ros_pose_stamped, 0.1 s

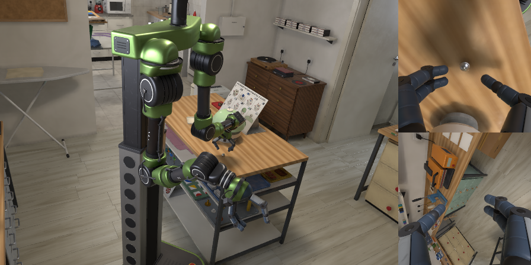R 503 -364 384, 61 -12 -78, -79 0 -62, 72, tips 0 -45 145, 12 44 147, -12 44 147. L 134 564 51, 6 2 -100, -97 -24 -6, 55, tips 0 37 133, 12 -35 134, -12 -36 134. Base. Camera 578 -1159 1093, -30 83 -47, 92 38 9
right_pose: {position: {x: 0.5031, y: -0.3639, z: 0.3840}, orientation: {x: -0.654, y: 0.680, z: -0.273, w: 0.189}}
right_gripper: {position: 0.0718}
right_thumb: {thumb_x: 0.0000, thumb_y: -0.0450, thumb_z: 0.1453}
right_index: {index_x: 0.0115, index_y: 0.0442, index_z: 0.1466}
right_middle: {middle_x: -0.0115, middle_y: 0.0438, middle_z: 0.1469}
left_pose: {position: {x: 0.1337, y: 0.5639, z: 0.0512}, orientation: {x: -0.786, y: 0.617, z: -0.020, w: 0.026}}
left_gripper: {position: 0.0551}
left_thumb: {thumb_x: 0.0000, thumb_y: 0.0368, thumb_z: 0.1330}
left_index: {index_x: 0.0115, index_y: -0.0353, index_z: 0.1342}
left_middle: {middle_x: -0.0115, middle_y: -0.0356, middle_z: 0.1341}
base: {forward: 0.0000, left: 0.0000, turn_left: 0.000}

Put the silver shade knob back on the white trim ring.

right_pose: {position: {x: 0.5032, y: -0.3639, z: 0.3840}, orientation: {x: -0.654, y: 0.680, z: -0.273, w: 0.190}}
right_gripper: {position: 0.0719}
right_thumb: {thumb_x: 0.0000, thumb_y: -0.0452, thumb_z: 0.1453}
right_index: {index_x: 0.0115, index_y: 0.0442, index_z: 0.1465}
right_middle: {middle_x: -0.0115, middle_y: 0.0442, middle_z: 0.1469}
left_pose: {position: {x: 0.1337, y: 0.5640, z: 0.0512}, orientation: {x: -0.786, y: 0.617, z: -0.020, w: 0.026}}
left_gripper: {position: 0.1124}
left_thumb: {thumb_x: 0.0000, thumb_y: 0.0707, thumb_z: 0.1460}
left_index: {index_x: 0.0115, index_y: -0.0663, index_z: 0.1472}
left_middle: {middle_x: -0.0115, middle_y: -0.0666, middle_z: 0.1471}
